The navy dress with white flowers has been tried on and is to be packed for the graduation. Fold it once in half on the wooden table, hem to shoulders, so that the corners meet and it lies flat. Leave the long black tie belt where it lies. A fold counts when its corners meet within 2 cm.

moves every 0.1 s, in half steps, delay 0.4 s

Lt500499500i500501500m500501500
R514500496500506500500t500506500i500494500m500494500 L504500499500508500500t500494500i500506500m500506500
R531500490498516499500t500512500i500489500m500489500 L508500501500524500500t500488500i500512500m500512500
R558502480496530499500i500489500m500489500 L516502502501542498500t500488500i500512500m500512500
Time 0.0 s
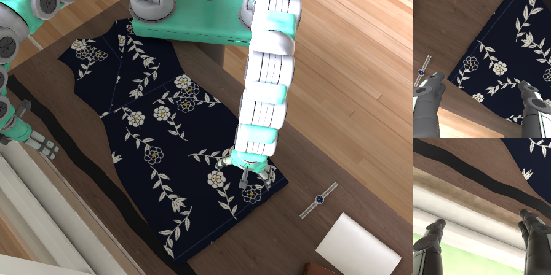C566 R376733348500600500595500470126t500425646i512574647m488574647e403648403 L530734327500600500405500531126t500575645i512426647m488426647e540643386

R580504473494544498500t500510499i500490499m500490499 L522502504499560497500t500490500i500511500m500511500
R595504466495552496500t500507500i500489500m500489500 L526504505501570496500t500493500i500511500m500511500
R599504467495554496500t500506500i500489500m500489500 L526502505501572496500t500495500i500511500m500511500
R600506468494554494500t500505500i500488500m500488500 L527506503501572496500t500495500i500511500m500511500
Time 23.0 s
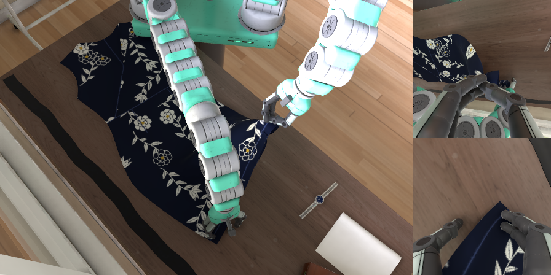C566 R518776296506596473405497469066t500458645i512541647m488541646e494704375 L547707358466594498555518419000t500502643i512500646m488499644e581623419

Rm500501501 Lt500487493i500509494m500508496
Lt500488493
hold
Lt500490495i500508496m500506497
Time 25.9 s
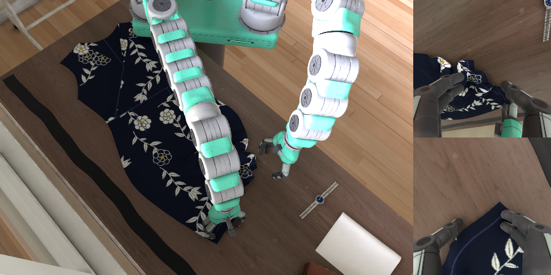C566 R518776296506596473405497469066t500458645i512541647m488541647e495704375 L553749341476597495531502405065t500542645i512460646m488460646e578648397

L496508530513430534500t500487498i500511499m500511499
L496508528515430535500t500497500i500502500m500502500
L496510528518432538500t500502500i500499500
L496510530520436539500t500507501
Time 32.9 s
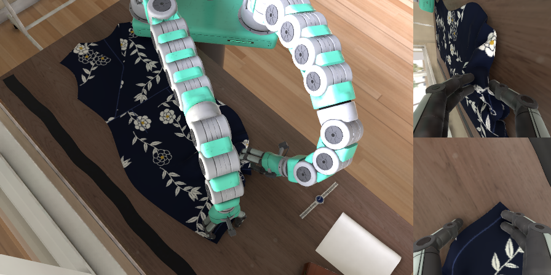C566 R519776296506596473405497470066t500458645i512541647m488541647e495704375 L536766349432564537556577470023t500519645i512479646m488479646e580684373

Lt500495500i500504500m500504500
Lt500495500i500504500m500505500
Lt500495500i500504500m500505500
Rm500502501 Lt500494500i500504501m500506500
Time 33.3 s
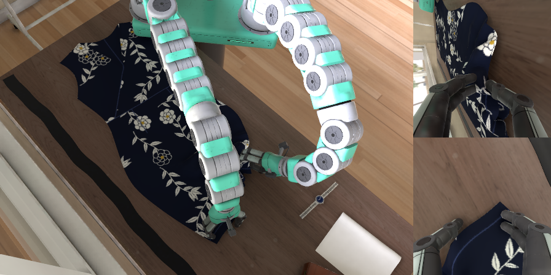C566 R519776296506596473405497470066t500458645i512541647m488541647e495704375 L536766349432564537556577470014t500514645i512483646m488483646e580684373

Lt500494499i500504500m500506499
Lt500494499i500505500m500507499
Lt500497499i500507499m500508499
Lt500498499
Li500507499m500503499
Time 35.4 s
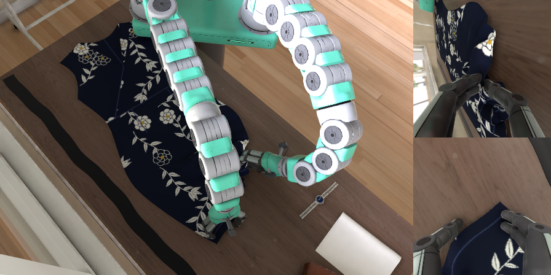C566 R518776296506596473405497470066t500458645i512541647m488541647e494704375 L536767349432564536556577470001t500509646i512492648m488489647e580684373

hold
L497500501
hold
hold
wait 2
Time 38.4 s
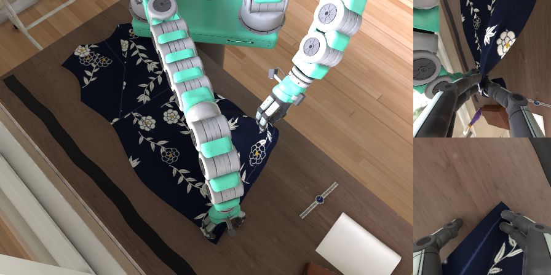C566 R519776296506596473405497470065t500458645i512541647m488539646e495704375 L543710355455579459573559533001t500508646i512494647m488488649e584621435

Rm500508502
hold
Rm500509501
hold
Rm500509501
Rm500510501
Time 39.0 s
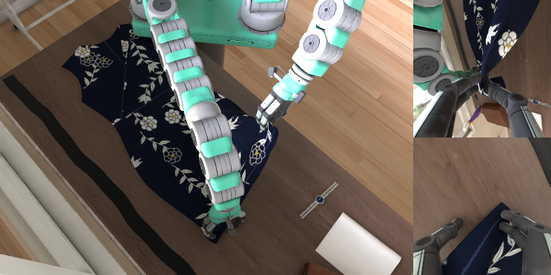C566 R519776296505596473405497470065t500458645i512541647m488539646e495704375 L543709355455579458573560534001t500508646i512494646m488488649e583620437

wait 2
Rm500510501
R497506497498500499500t500505500i500496500m500498501
R495508496497500501500i500495500m500496500
R492508497499500504500t500505500i500495500m500495500
R491508497t500505500i500495500m500495500
R491506497t500505500i500495500m500496501 L500500500
R491504497t500505500i500495500m500497501
R492504497t500505500i500495500m500497501
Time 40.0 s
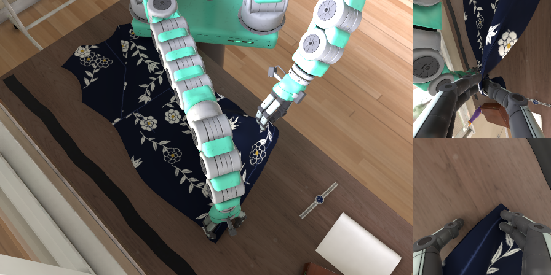C566 R519776296505596472405496470060t500461645i512539647m488537646e495703375 L543709355455579458573560534001t500508646i512494646m488488648e583620437

R493504495t500505500i500495500m500497501 L500500500
R491504495t500505500i500495500m500498501 L500502500
R491504497t500505500i500495500m500498502
R491504497t500505500i500495500m500498502 L500500500
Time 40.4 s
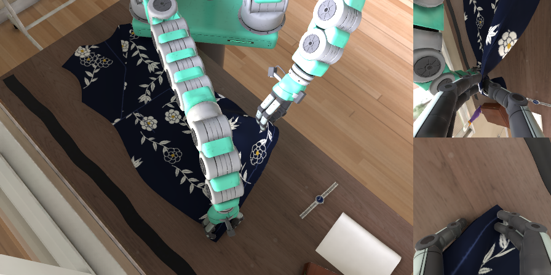C566 R517776296503596472405494470048t500466645i512534647m488528645e495704375 L543709355455579458573560534000t500508646i512494646m488488648e583620437

R491504497t500505500i500495500m500498502 L501500498
R491504495t500505500i500495500m500498501
R493504495t500505500i500495500m500498501 L500502500
R492504497t500505500i500495500m500498501 L498502499
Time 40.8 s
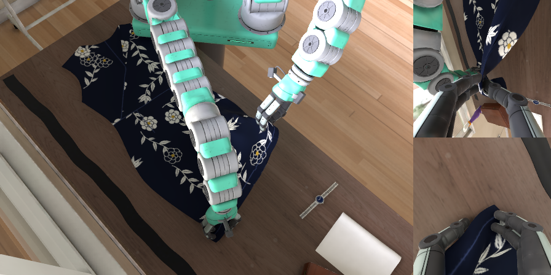C566 R516776295503596472405495470038t500471645i512528647m488522645e494704375 L543709355455579458573560534000t500508646i512494646m488488648e583620437

R492502497t500505500i500495500m500499502
R491502497t500505500i500495500m500499502 L499500497
R491502495t500505500i500495500m500499502 L499502497
R492502497t500505500i500495500m500499502 L499502497
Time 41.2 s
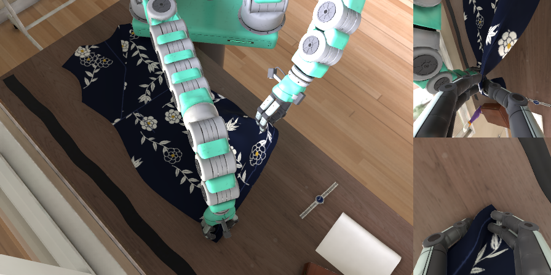C566 R514776295503596472405495470026t500476645i512523647m488517645e493705374 L543710354455579458573560533000t500508646i512494647m488488648e583620436

Rt500505500i500495500m500499502
Rt500505500i500495500m500499502
Rt500505500i500494500m500498501
Rt500506500i500494500m500497501
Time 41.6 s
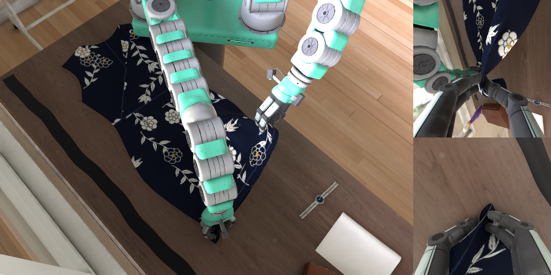C566 R513776294503596473405495470015t500482646i512517647m488511645e492705374 L543710354455579458573560533000t500508646i512494647m488488648e583621435

Rt500506500i500494500m500497501
Rt500507499i500493499m500497501
Rt500507499i500493499m500497501
Rt500502499i500492499m500496501
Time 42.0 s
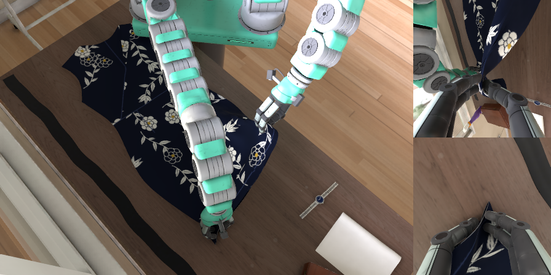C566 R512776294503596472405495470007t500486646i512512647m488508646e492704374 L543710353455579458573560533000t500508646i512494647m488488648e583621435

Ri500491499m500501501
Rt500507497i500494497m500499499
Rt500516493i500490494m500493496
Rt500525488i500484491m500487494
Rt500529484i500478488m500482491
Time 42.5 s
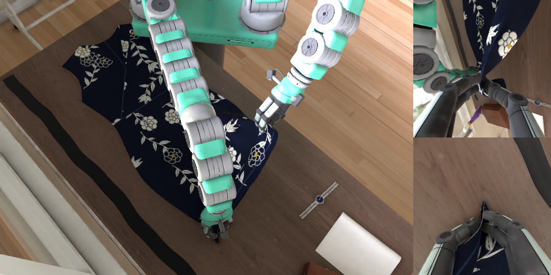C566 R512776294503596472405495470001t500489647i512508648m488505647e492704374 L543710353455579458573560533000t500508646i512494647m488488648e583621435

R499504497
hold
hold
hold
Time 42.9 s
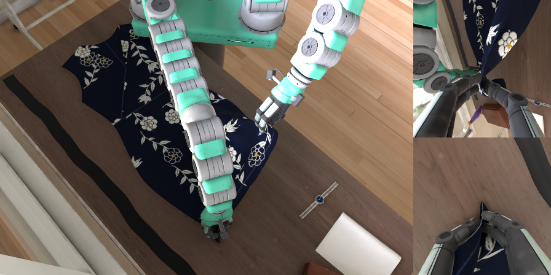C566 R512776294503596472405495470000t500489646i512507648m488505646e492704374 L543710353455579458573560533000t500508646i512494647m488488648e583621435

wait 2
R500500500498502499500 L512516502502500501500
R501494498 L525536500501500503500
R501486496497500497500 L542560502502500505500
R501484498497500497500i500479489 L552574502502498505500
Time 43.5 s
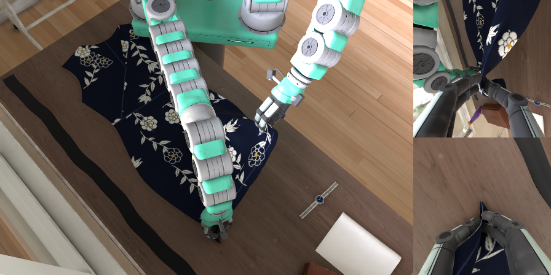C566 R512776294504596473405495470000t500490646i512507648m488504645e492705374 L543710353455579458573560533000t500508646i512494647m488488648e583621435

R501474498497502497500 L556584503504498506500m500522489
R505472498495502496500 L557586501504498506500
R505466493495502496500 L555586500502498505500e563566478
R506466496495502496500 L554586502502498505500e560566479
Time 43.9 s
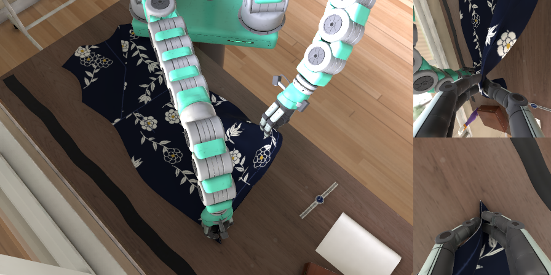C566 R513774294505595471405496470000t500490646i512507647m488505646e492702374 L549719354453578459572561534000t500508646i512493647m488489648e589626433

R506468496495502496500 L552590503504498506500
R505464498495502496500 L552588503504498506500
R505458493494502494500 L549590505504498506500
R505456493494502494500 L547588504504498506500
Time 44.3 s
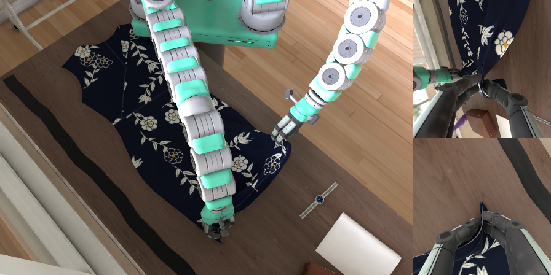C566 R513768293506594468404497472000t500490646i512507647m488505646e491695376 L560737354450577460568563536000t500508646i512493647m488489648e604639428

R505460493494502494500 L541582504504498506500
R506468496495502496500 L535572504
R503476497497502497500 L527552503501498503500
R503480497497502497500 L518538502
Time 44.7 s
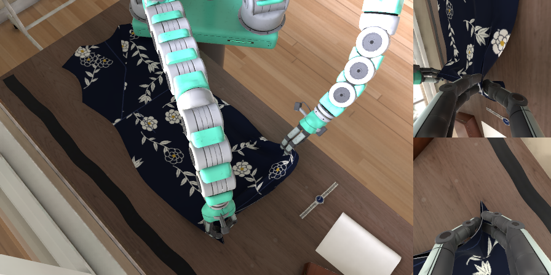C566 R515760292510592463404499473000t500490646i512507647m488505646e490688377 L570755355446575462565566539000t500508646i512493647m488489648e617655425

R501486498 L510520501
R501492498
hold
hold
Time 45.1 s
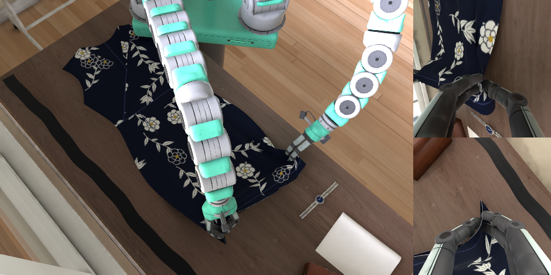C566 R516754291511591460403501475000t500490646i512507647m488505646e490682379 L576768356443574463562568540001t500508646i512493647m488488648e625669423

hold
Lt500474485
Lt500482489i500513493m500516492
Lt500505498i500491500m500496498
Lt500525500i500476501m500477499
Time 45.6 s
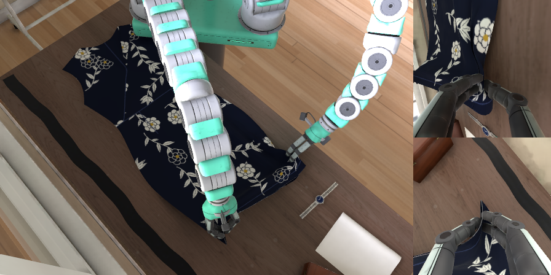C566 R516753291512591459403502475000t500490646i512507647m488505646e490681379 L577770356444574463562567540001t500508646i512494647m488487648e626671423

Lt500533500i500469501m500477499
Lt500532500m500474499
Lt500516499i500482499m500486499
Li500491499m500493500
hold
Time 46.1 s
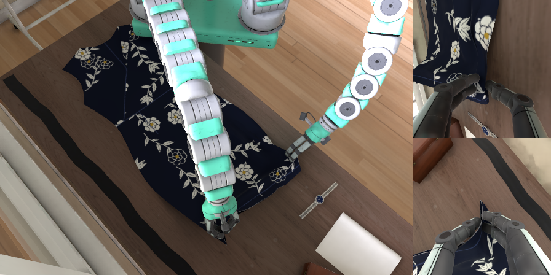C566 R516753291512591459403502475000t500490646i512507647m488505646e489681379 L577770356444574463562567540023t500520646i512482647m488477647e626671423

hold
hold
hold
hold
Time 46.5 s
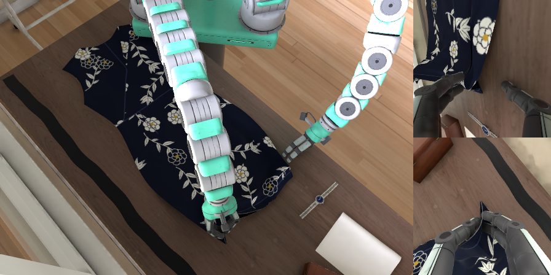C566 R516753291512591459403502475000t500490646i512507647m488505646e489681379 L577770356444574463562567541066t500542645i512460647m488459647e626671423

Le495494490
Le494490487
hold
L504500501
L511494506501502498500
R500496500 L519482513497510490500
R501482498498500499500 L523456514488528473500
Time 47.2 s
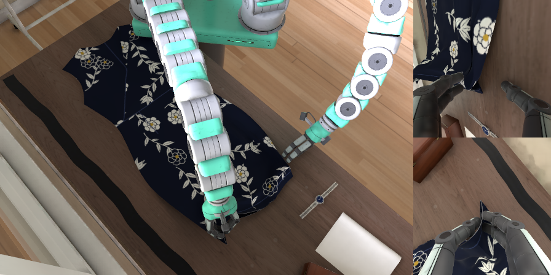C566 R516753291512591459403502475000t500490646i512507647m488505646e489681379 L577770356444574463562567541067t500542645i512459647m488459647e626670422

R501466498496500499500 L519438511481544457500
R501448496494500498500 L508438503479554450500
R502434494492500499500 L494450492481558451500
R500428494490500499500 L486464478485558452500
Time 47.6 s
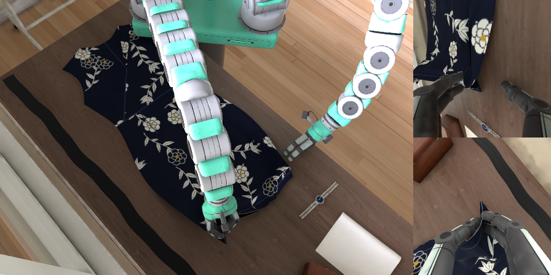C566 R516753291512591460403502475000t500490646i512507647m488505646e489681379 L579768357445575464565566538067t500542645i512459647m488459647e625667422

R502430494491500497500 L481478470489560454500e402450448
R500430494492500497500 L477486462491562454500e397462443
R502428494492500497500 L474490459494562456500e397474443
R502428494492500497500 L472496458496564456500
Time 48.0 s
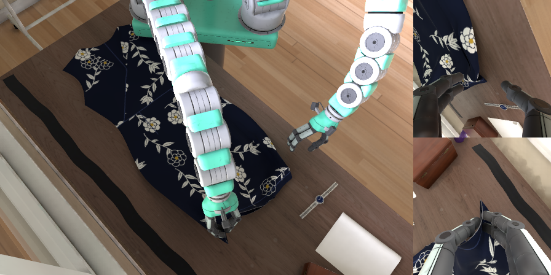C566 R516743290513589456403502475000t500490646i512507647m488505646e489675381 L582757358460586469590543503067t500542645i512459646m488459647e614650422

R502430494492500497500 L472498458500564458500
R499440496492500497500 L474500455502564458500
R499452497494500498500 L472500454506566460500
R501466498496500499500 L470502453510566461500
